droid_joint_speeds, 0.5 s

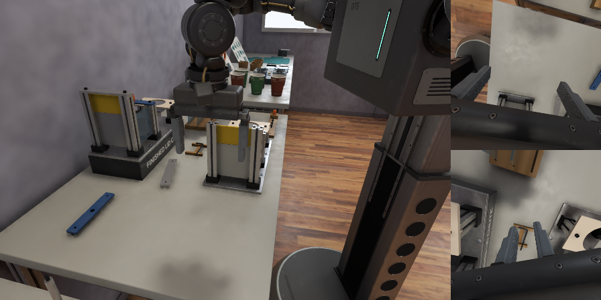R joints 105 46 -124 95 -66 9 36, 528 -397 972, -1 0 -100, -98 -18 1, 26. L joints 117 27 -121 108 -65 17 60, 510 214 1067, 0 0 -100, 95 -32 0, 110. Torso joints 805. Base. Camera 519 652 1301, -8 -88 -47, -100 8 1

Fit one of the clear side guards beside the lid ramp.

[-0.17, 0.08, -0.04, -0.77, 0.03, 0.20, -0.13, 0.76, 0.00, 0.00, 0.00, 0.00, 0.00, 0.00, 0.00, 0.00, 0.000, 0.000, 0.000, 0.000]
